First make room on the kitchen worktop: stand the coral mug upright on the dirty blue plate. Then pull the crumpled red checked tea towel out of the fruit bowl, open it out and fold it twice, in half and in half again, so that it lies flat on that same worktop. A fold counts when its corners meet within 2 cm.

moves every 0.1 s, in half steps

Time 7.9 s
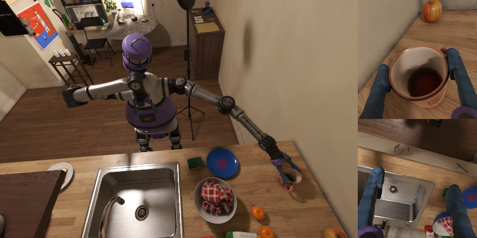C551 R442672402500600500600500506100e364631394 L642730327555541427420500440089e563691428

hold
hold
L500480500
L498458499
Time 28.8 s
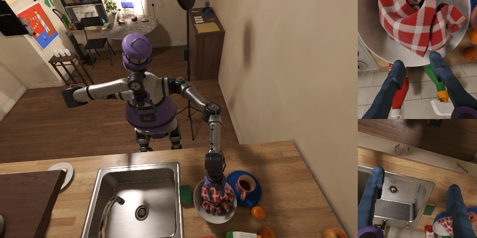C551 R442672402500600500600500506100e364630394 L532713299510593464596500527040e535675398

L503532488
L503532488
L504532489
L504528489
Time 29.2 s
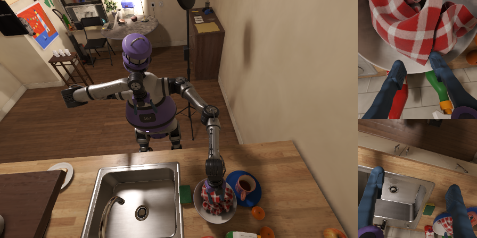C551 R442672402500600500600500506100e364630394 L533720297510593464596500527040e532678396

L501516492
hold
hold
hold
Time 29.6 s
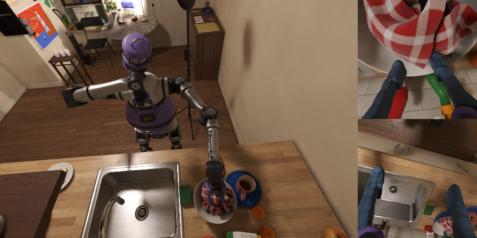C551 R442672402500600500600500506100e364630394 L533722296510593464596500527040e531679395

L502500501
L500500500500500500460
hold
hold
